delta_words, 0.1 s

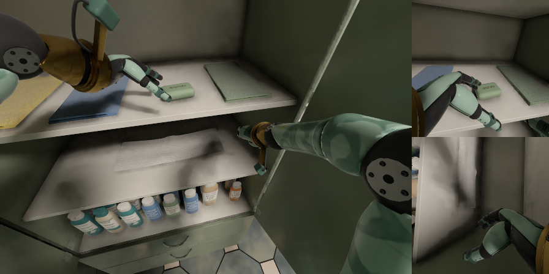R 154 366 381, 44 80 41, -67 -1 74, 61, tips 12 2 105, 18 76 105, 3 76 105. L -91 142 308, 69 65 30, 39 1 -92, 80, tips 12 7 104, 18 -85 105, 3 -85 105. Camera 1422, 0 67 74, 100 0 0

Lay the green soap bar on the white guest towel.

R near 1 tipaway 0 open 1t500500500i500499500m500501500 L right 18 up 1 away 36 tipaway 2 cw 2 tipright 6 close 1t500500500i500500500m500500500
